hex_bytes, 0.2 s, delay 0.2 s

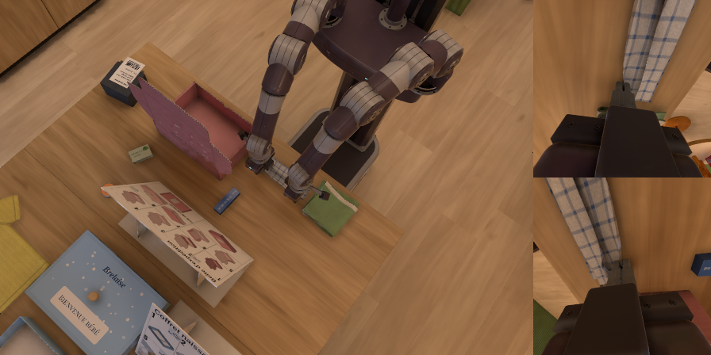R 30 1341 564, 5 100 6, -63 8 -77, 5. L 153 1341 468, 5 100 6, 63 -8 78, 2. Base. Camera 1355, 3 93 37, 100 -4 0

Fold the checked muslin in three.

80278A72678E7FB800FE380687A71D8697F2802FFD800800800
